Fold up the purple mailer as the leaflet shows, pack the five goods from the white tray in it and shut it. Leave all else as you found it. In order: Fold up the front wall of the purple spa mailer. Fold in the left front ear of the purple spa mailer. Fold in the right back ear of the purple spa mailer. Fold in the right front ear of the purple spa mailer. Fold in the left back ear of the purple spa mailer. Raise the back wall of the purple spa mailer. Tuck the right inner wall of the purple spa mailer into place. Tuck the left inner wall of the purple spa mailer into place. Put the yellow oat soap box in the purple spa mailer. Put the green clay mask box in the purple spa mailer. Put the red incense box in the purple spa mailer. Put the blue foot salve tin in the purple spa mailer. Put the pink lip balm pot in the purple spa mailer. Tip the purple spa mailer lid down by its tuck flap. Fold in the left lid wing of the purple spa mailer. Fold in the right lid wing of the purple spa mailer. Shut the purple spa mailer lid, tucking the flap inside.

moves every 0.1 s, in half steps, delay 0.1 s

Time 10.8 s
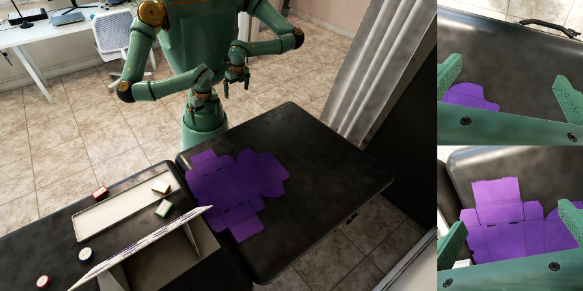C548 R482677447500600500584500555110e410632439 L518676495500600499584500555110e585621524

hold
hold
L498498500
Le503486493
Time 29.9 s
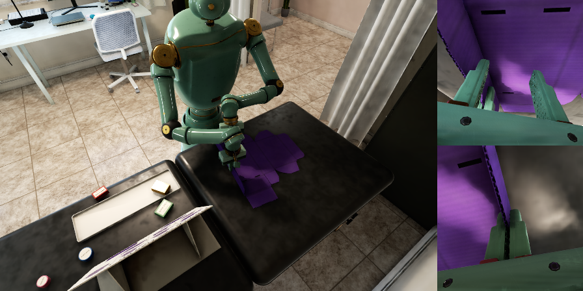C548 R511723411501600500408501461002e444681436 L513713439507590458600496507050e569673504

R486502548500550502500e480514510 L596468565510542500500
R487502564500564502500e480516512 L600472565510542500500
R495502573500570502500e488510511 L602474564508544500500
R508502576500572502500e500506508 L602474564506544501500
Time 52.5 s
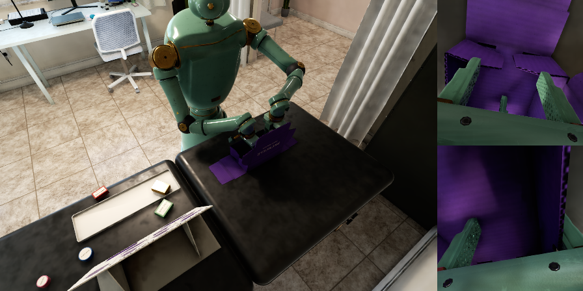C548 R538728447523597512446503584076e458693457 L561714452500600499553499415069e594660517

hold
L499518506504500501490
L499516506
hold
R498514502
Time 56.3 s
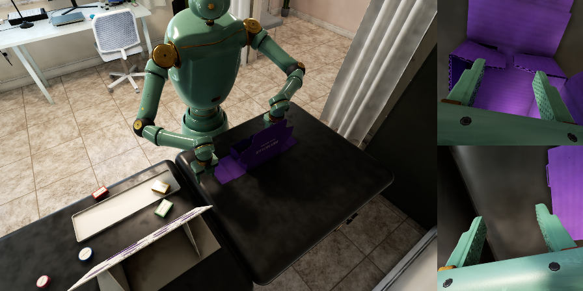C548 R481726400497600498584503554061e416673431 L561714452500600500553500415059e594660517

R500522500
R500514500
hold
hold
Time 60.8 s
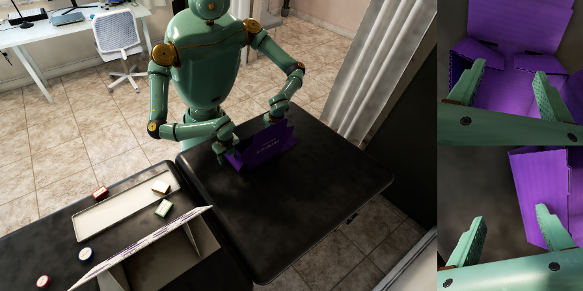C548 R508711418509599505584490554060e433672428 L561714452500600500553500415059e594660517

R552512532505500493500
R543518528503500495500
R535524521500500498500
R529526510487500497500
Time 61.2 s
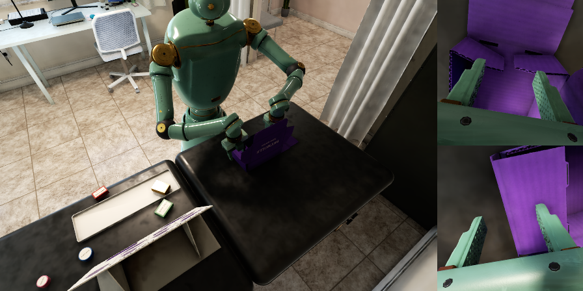C548 R519713425514599509583483553061e441675431 L561714452500600500553500415059e594660517

R523526501474500493500e506532527
R516524497468500493500
R509520492466502493500
R503514487464504493500
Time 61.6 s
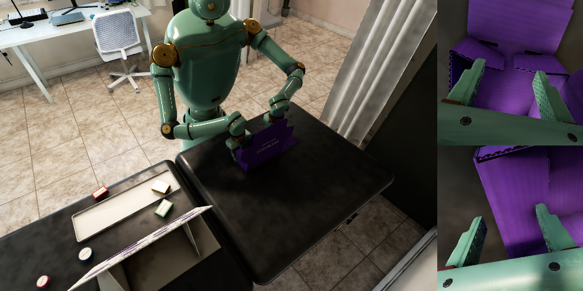C548 R524718426519598493583488555061e444681436 L561714452500600500553500415059e594660517

R499512484464504493500
R496512482465504491500
R494510481465504489500
R494508483468502486500
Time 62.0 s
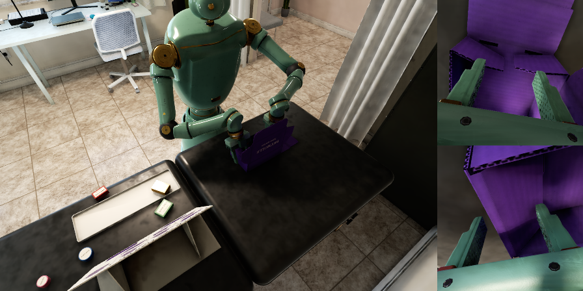C548 R524720423524591467584497555061e440685439 L561714452500600499553499415058e594660517

R499508486470502484500
R501506485470502484500
R503504487472500484500
R502502491484498491500
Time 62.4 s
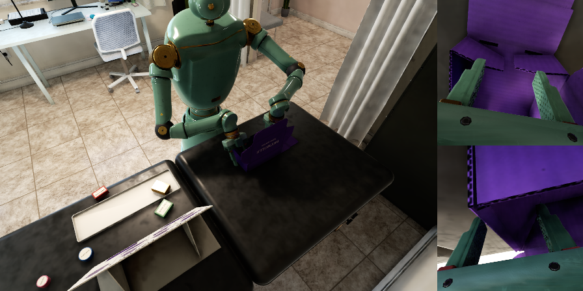C548 R524721420534578447584500554061e434687442 L561714452500600500553500415058e594660517

R499502496
R499502496498500500500
hold
hold
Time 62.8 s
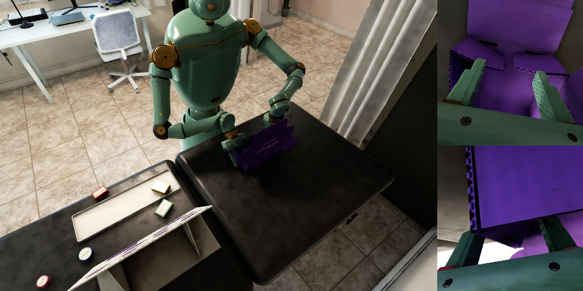C548 R525721420538572442584500554061e432687442 L561714452500600500553500415058e594660517

R498508498500502500460
R497512497500502500460
R497510497500500502460
R494504493500500502469
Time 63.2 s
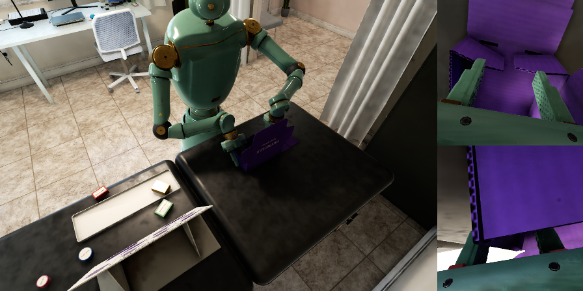C548 R525723420538572442584499554031e432688443 L560714452500600500553500415058e594660517

R492504493
R495504495
R502504500
hold
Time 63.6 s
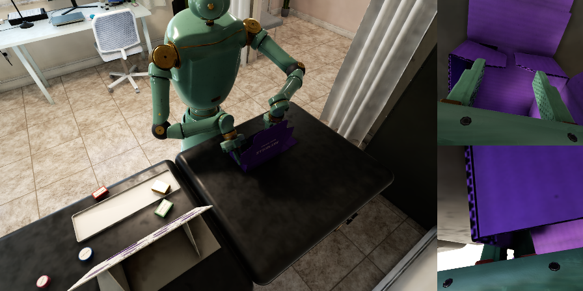C548 R523722419538572441584500554009e431687442 L560714452500600500553499415058e594660517

hold
R502512500
R500522500e500498498
R500530498
R500536498
R502502498 L502502498500500500500
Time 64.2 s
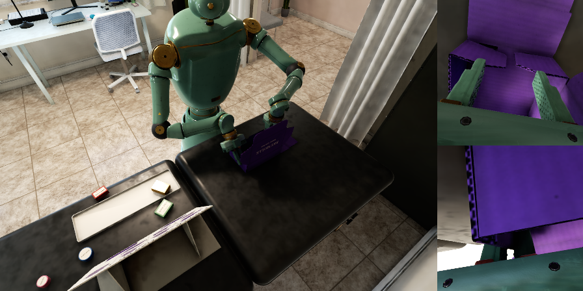C548 R523722419538572441584500554009e431687442 L560714452500600499553499415059e594660517

hold
hold
hold
hold
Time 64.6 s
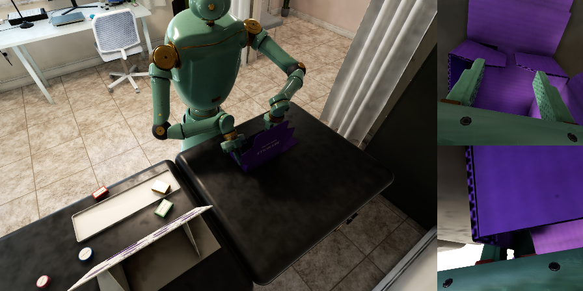C548 R524722419538572441584500554009e431687442 L561714452500600499553499415059e594660517

hold
L500510500
L500514500
hold
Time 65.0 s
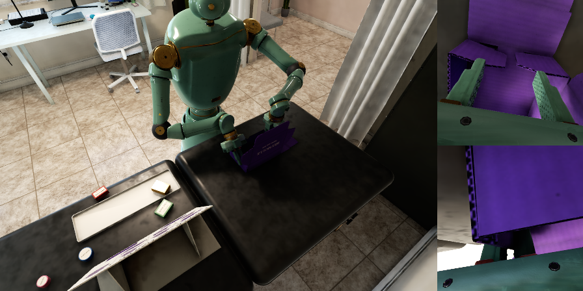C548 R524722419538572441584500554009e431687442 L561714452500600499553499415059e594660517

hold
R500502500500500500508 L500514502
hold
hold
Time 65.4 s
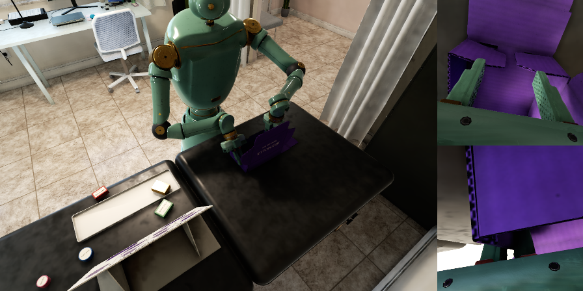C548 R524722419538571441584500554009e431687442 L561714452500600499553499415059e594660517

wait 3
R498510500500500502500
R498518502
R498526502
R498530502
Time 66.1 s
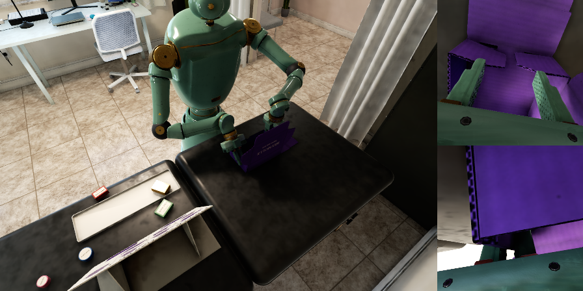C548 R524722419538571441584500554010e431687442 L561714452500600499553499415059e594660517

R498530500
R498528500
R498522500
R498516500
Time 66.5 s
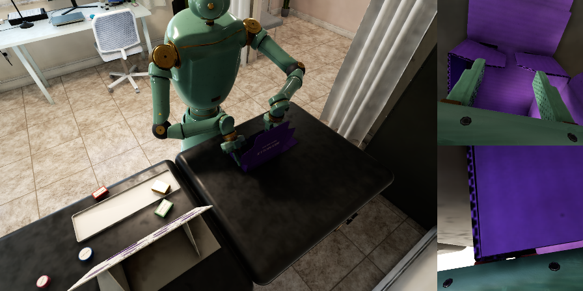C548 R524724419537572442584500554010e431687443 L561714452500600499553499415059e594660517

R500514500
hold
hold
L499488504
L501464512
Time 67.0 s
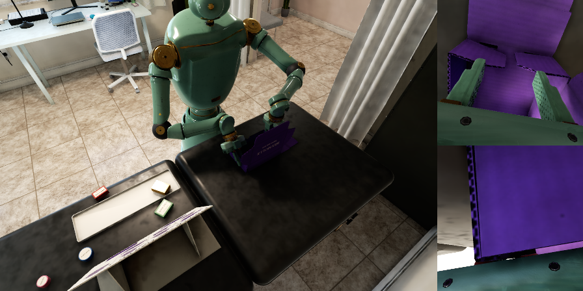C548 R524724419537572442584500554009e431688443 L561714452500600499553499415059e594660517

L512456536500494502500
L525468558500486500500
L539486557502468500500
L548498543502448502500
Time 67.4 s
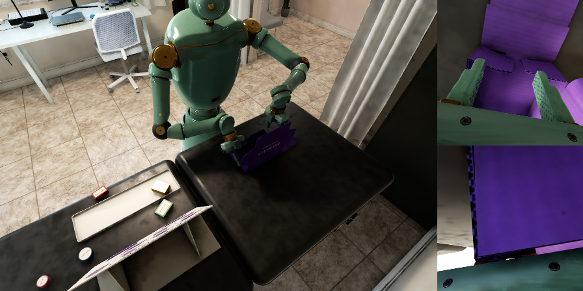C548 R524724419537572442584500554009e431688443 L563707460500600499557499418059e600655523

L550502532502436502500
L549504528502434500500
L546504525502436500500
L548504524500436500500
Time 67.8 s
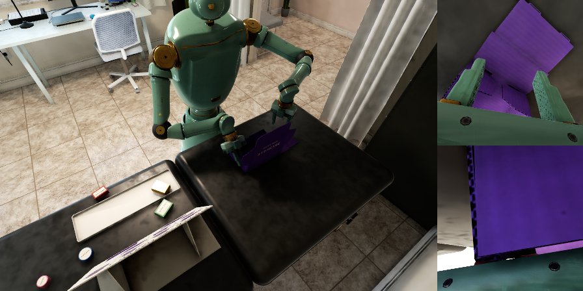C548 R524724419537572442584500554009e431688443 L574707468500600500587500451059e606651533

L548506524500436500500
L548506524500436500500
L548506522502438500500
L548508522502438502500
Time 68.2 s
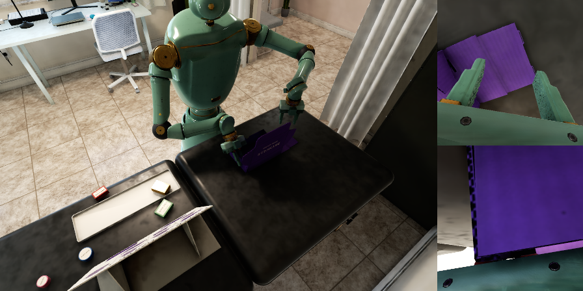C548 R524724419537572442584500554009e431688443 L584708474500600500600500500059e610649542

L552516522500438500500
L555528519500444500500
L555550509500460500500
L551562497500480500500
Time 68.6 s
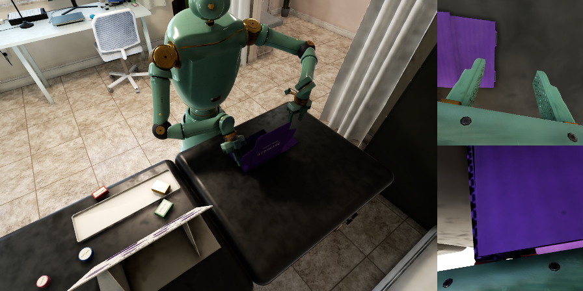C548 R524724419537572442584500554009e431688443 L596711479500600500589500545059e611648549

L530540496500494500500
L508514498
hold
L500500498
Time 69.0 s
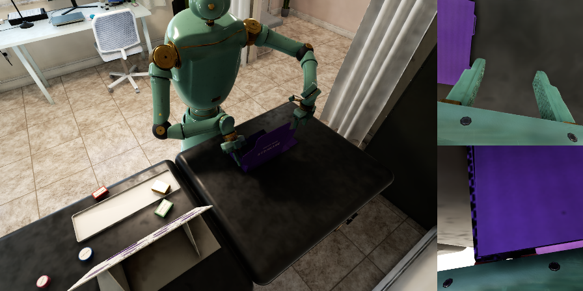C548 R524724419537572442584500554009e431688443 L603720479499600501585500553059e610651549

L500504498500500498504
L497520495501500496500
L492536493505500493497
L495538497
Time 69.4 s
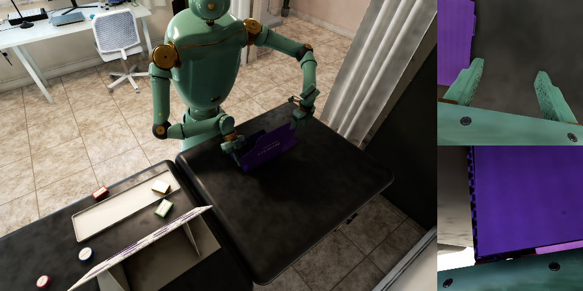C548 R524724419537572442584500554009e431688443 L602722478501600501585499553063e610652548

L500532500
L500524500
L500518498
L500510498
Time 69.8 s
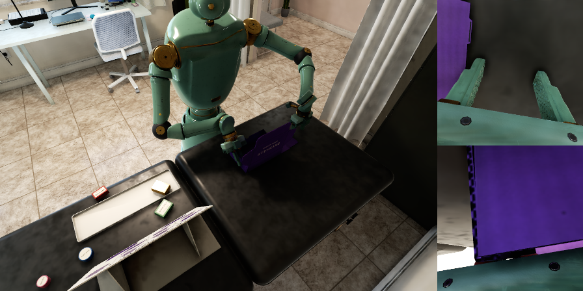C548 R524724419537572442584500554009e431688443 L602729478503600502585496553060e608655546

L500510500
hold
hold
L492508493
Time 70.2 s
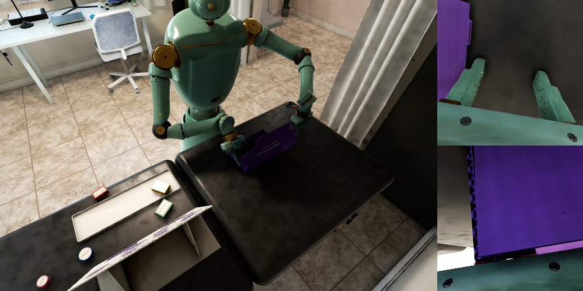C548 R524724419537572442584500554009e431688443 L602729478502600501585497553060e608656546

L485506489
L481504486
L481502486
L485492489
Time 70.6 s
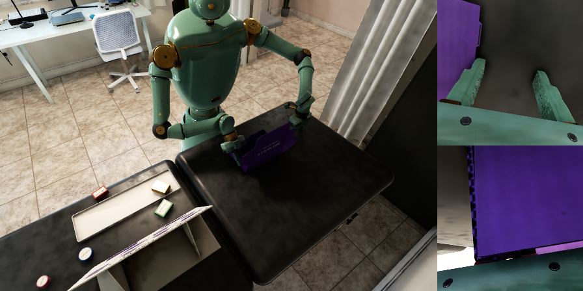C548 R524724419537572442584500554009e431688443 L599729476503600502585497553060e608656545

L487478488
L481462488
L477452487
L474450483
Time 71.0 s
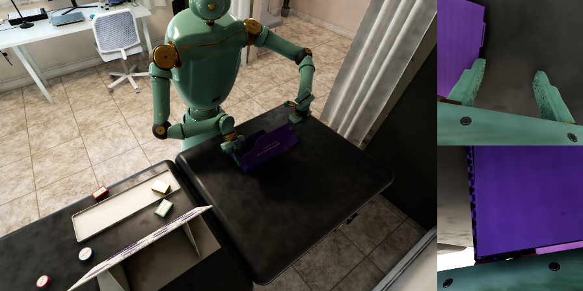C548 R523724419537572442584500554009e431688443 L598723475504600503585495553059e608654543

L470454482
L467462478
L472476482
L500498500498500502500
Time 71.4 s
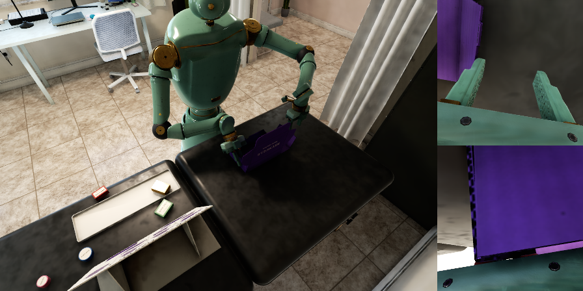C548 R523724419537572442584500554009e431688443 L592714471504600502585496553060e609650540

L530520518497500505500
L545542527497500505500
L540554524
L523554513498500502500
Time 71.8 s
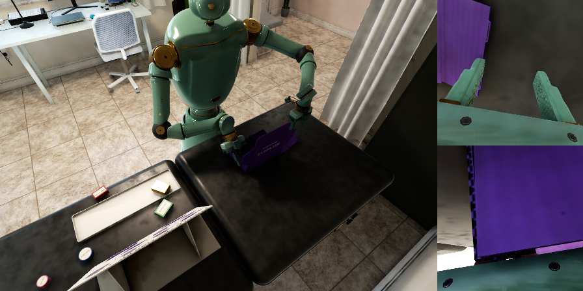C548 R523724419537572442584500554009e431688443 L598720475501600501585499553060e609651545

L509550506
L502530502
L500510500
hold
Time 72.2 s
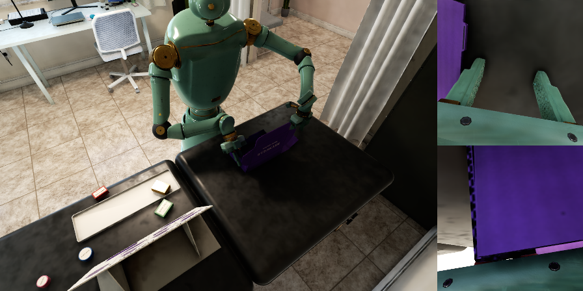C548 R523724419537573442584500554009e431688443 L600729477500600500585500553060e608656546

hold
hold
hold
L500498498
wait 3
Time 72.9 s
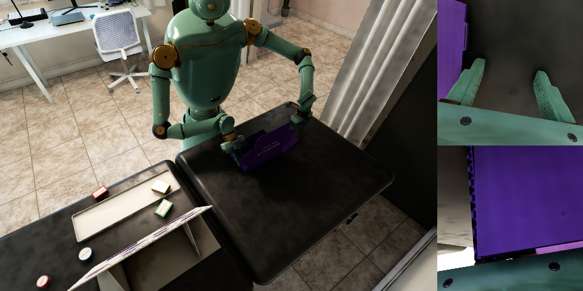C548 R523724419537573442584500554009e431688443 L600728477500600500585500553060e608656546

L488502490
L476500483
L478484484
L481470486
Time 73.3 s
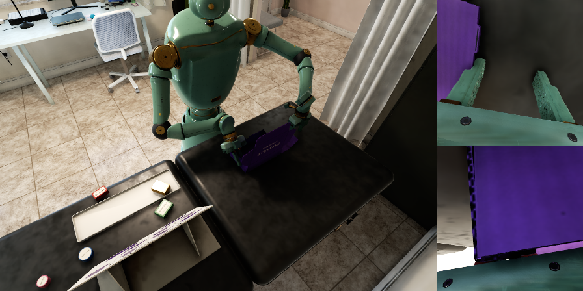C548 R523724419537573442584500554009e431688443 L598728475500600500585500553059e608656545

L477466487
L474464485
L474472483
L472482482
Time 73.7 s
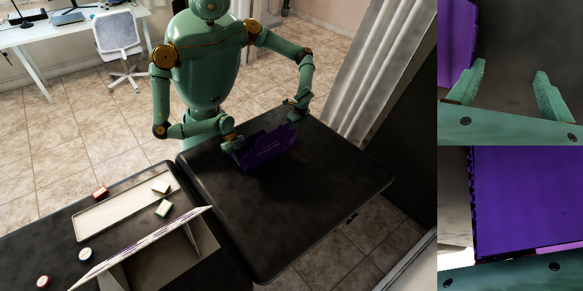C548 R523724419537573442584500554009e431688443 L593720472500600500585500553060e608653542

L472496482
L472506482
L474508483
L474502483
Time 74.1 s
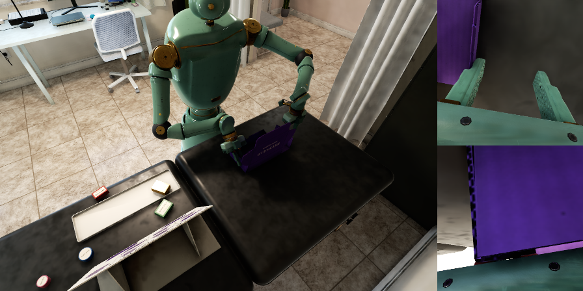C548 R523724419537573442584500554009e431688443 L587719468500600500585500553060e607653538

L474486483498500502500
L472470482495502507500
L464466477494502509500
L455470473494500511500
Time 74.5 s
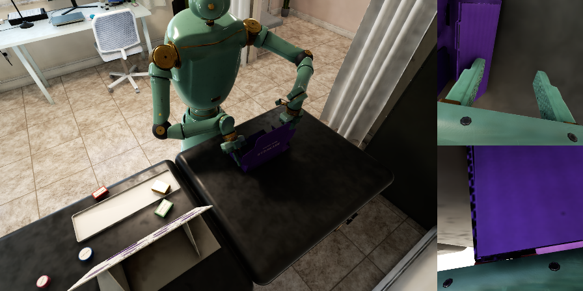C548 R523724419537573442584500554009e431688443 L581715464497600498585504553060e606653534

L448480468494500511500
L443490465492500512500
L443502465492500512500
L450512468495500507500
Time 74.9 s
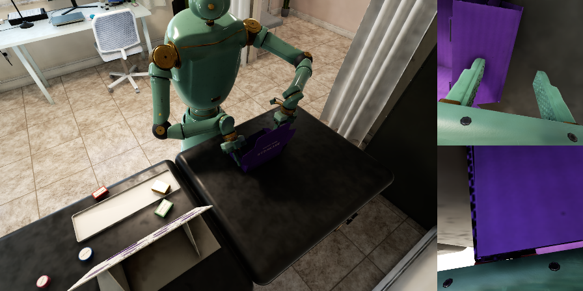C548 R523724419537573442584500554009e431688443 L570711457488599493584514552060e604652529

L455520473497500505500
L466524477498500500500e477524478
L477526480492500490500
L488526480483500479500
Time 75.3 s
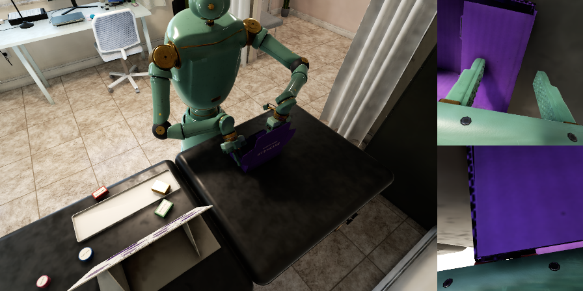C548 R523724419537573442584500554009e431688443 L561715451487599490584516552060e599657523

L498524482480500474500
L503520487480498472500
L510516492478496472500
L516514497478496472500
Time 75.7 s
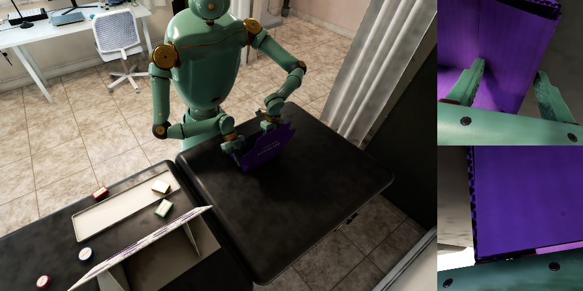C548 R523724419537573442584500554009e431687443 L560719448507596474586508551060e597660522

L520512498478496472500
L520510496476496474500
L518508496475498477500
L515506495473500479500
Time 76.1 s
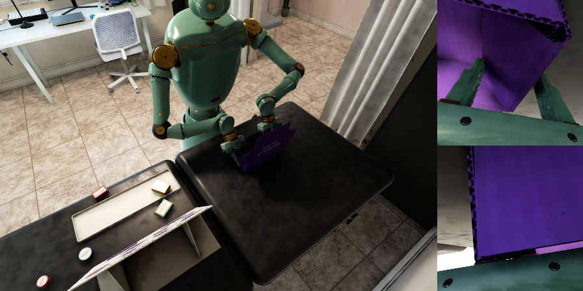C548 R523724419537573442584500554009e431688443 L563721447526587458585501553060e596664525

L513506493471500480500
L509504492473500481500
L505504495483500489500
L503502497
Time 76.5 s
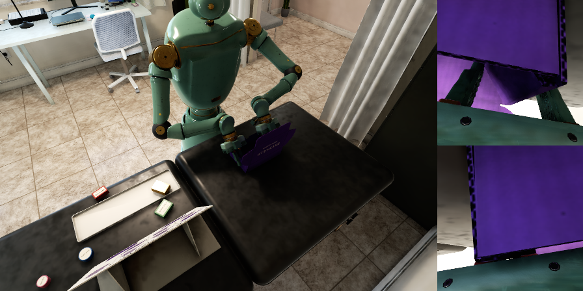C548 R523724419537573442584500554009e431687443 L565722446536573442585500553060e595669529

hold
hold
L502506500502500500460
L504512501502500500460
L504510501500500500460
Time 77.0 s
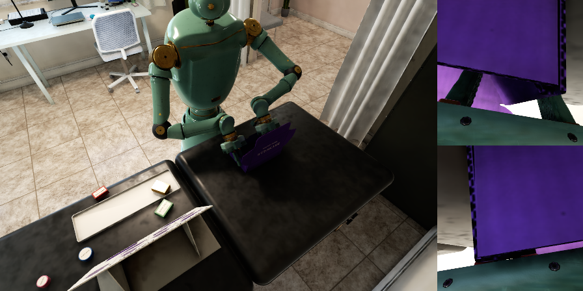C548 R523724419537573442584500554009e431687443 L565722446537572441585500553051e595670530

L504502501500500500478
L502502502
L498500500
hold
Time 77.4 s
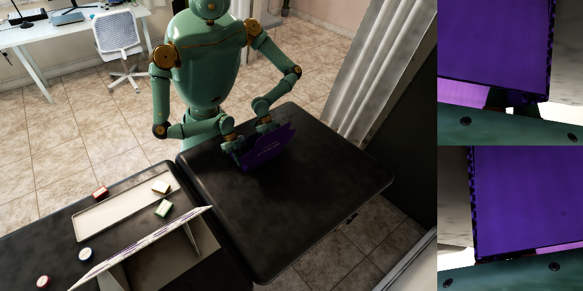C548 R523724419537573442584500554009e431687443 L566723446537572441585500553009e595670531

hold
L498500498500500500508
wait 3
L498506498
L498512498
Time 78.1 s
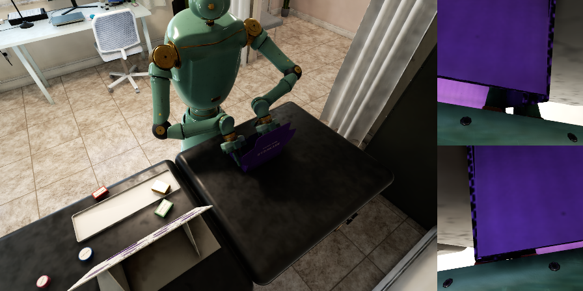C548 R523724419537573442584500554009e431687443 L566723446537572441585500553009e595670530

L498518498
L498526498e495504497
L498530500
L498528500
